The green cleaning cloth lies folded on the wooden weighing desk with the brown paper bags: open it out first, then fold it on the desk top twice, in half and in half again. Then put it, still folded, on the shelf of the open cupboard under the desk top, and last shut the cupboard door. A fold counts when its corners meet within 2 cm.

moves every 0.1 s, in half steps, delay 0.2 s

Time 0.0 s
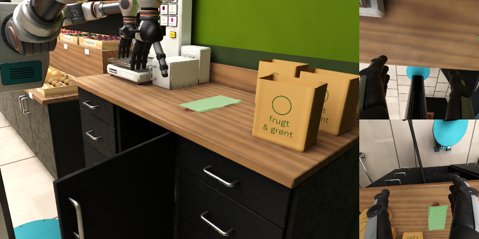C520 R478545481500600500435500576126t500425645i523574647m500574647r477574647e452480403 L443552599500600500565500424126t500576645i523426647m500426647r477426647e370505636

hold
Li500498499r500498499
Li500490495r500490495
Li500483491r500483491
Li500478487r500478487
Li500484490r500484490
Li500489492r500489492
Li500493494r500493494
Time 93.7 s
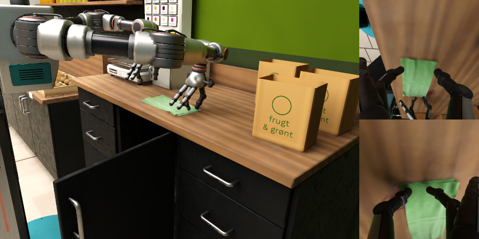C520 R516594539488599497425489435030t500475645i523601630m500523647r477603629e491529465 L464576593513598484576501565064t500542645i523397629m500460647r477399631e391515652

R507500505
R509500507
R507500507
R507502507
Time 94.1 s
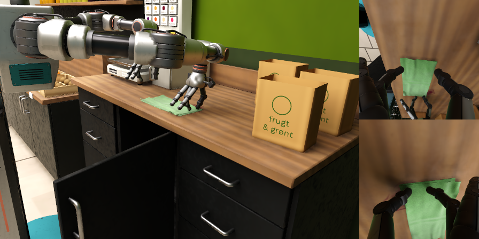C520 R517594540488599497425489435030t500475645i523601630m500523647r477603629e491529466 L464576593513598484576501564065t500542645i523397629m500459647r477399631e391515653

R507500505
R505500503
R502498502
R500488500
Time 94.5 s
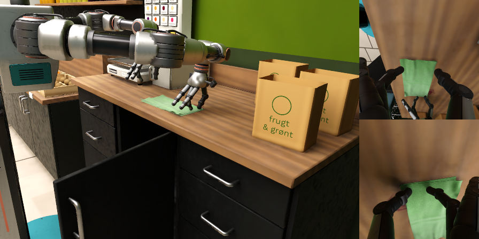C520 R519595541488599497425489435030t500476645i523601630m500523647r477603629e491529468 L464576593513598484576501564065t500542645i523397629m500459647r477399631e391515653

R498476500500502500500
R487470506502508498500
R475466510503512495500
R467468511505516493500
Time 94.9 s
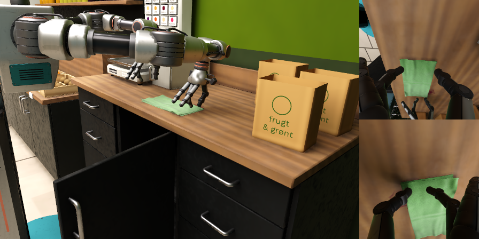C520 R518591542489599497424490436030t500476645i523601630m500523647r477603629e491528468 L464576593513598484576501564065t500542645i523397629m500459647r477399631e391515653

R466474513505518493500
R470480513505516495500
R477484510503512495500
R488492504502506498500
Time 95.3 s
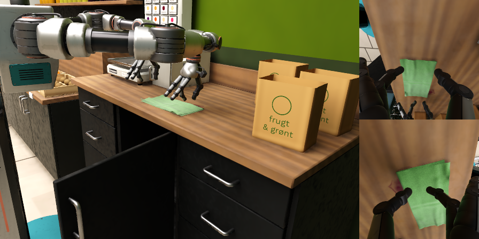C520 R511585545494600502416496446030t500476645i523601630m500523647r477603629e491525464 L464576593513598484576501564065t500542645i523397629m500459647r477399631e391515653

R496498501
hold
hold
R493502507498516500500t500497500m500503500
R486502512498534500500t500491500m500509500
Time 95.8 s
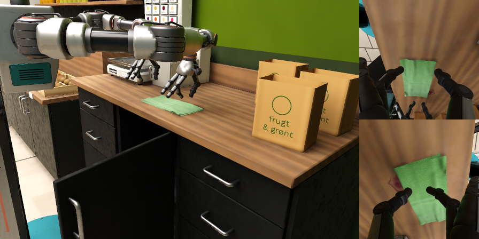C520 R509583546496600504414498449030t500476645i523601630m500523647r477603629e491523463 L464576593513598484576501565065t500542645i523397629m500459647r477399631e391515653

R480502517498546500500t500486500m500514500
R477504520498554500500t500482500m500517500
R477504522498558500500t500480500m500519500
R477502522498558500500t500480500m500518500
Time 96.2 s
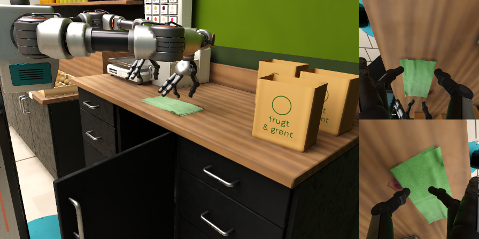C520 R506583548496600503405498470042t500470645i523601630m500530647r477603629e491524465 L464576593513598484576501564065t500542645i523397629m500459647r477399631e391515653

R477502520498556500500t500486500
R475502520498556500500
R475504520496558501500e499490520
R477504522496558501500e498490525
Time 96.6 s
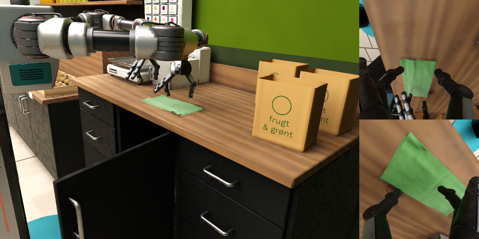C520 R501584553498600503401497514083t500449645i523601630m500550647r477603629e491524469 L464576593513598484576501564065t500542645i523397629m500459647r477399631e391515653

R477502522498556498500e498500525
R477504520498554500500e499500520
R480516515498544500500e497508519
R487526510498532500500e498518512
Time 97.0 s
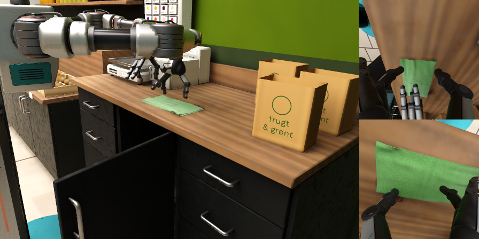C520 R496585557499600501417499556089t500446645i523601630m500552647r477603629e491523474 L464575593513598484576501565065t500542645i523397629m500459647r477399631e391514653

R493536507500516500500e499514504
R498544502e499518504
R502534500e498520502
R500526498e499512496
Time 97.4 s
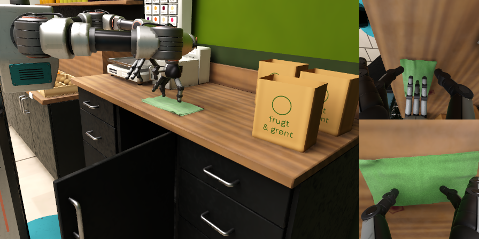C520 R492591560499600500434500575089t500446645i523601630m500552647r477603629e490525477 L464576593513598484576501564065t500542645i523397629m500459647r477399631e391515653

R500516498e500510498
Re500504500
hold
Rm500501500
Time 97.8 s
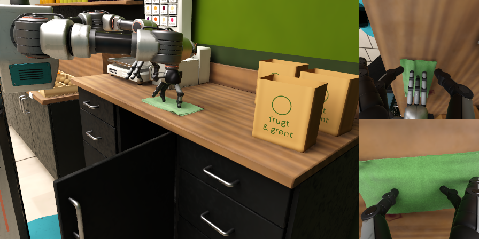C520 R493596560499600500434499575089t500446645i523601630m500553646r477603629e490528477 L464576593513598484576501564065t500542645i523397629m500459647r477399631e391515653

hold
R502506502500488500500
R505506505500476500500
R509506507500466500500
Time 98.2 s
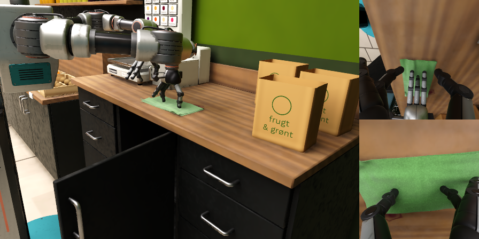C520 R493596560499600500433499574090t500446645i523601630m500553646r477603629e490528477 L464576593513598484576501564065t500542645i523397629m500459647r477399631e391515653

R509506509500456500500
R509506509500454500500
R509506507500454502500m500500501
R507506507500452502500t500499500
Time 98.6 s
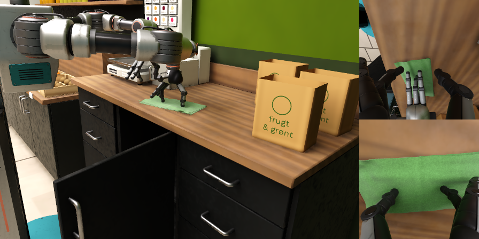C520 R494596562500600500415499553090t500445645i523601630m500553646r477603629e490528479 L464576593513598484576501565065t500542645i523397629m500459647r477399631e391515653

R507506509500452500500
R509506507500454500500
R509506505500454500500
R507506505500452500500
